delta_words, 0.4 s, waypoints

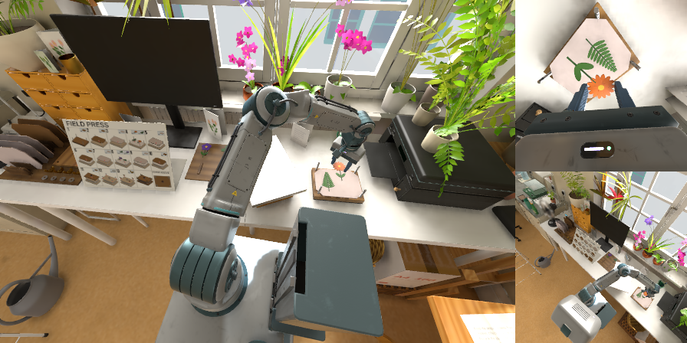R 345 651 530, 4 100 5, -72 0 69, 49. Base. Head -80 53. Camera 774, 0 80 61, 100 0 0

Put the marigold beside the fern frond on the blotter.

R right 53 down 30 near 8 tipaway 0 close 6 B500500500
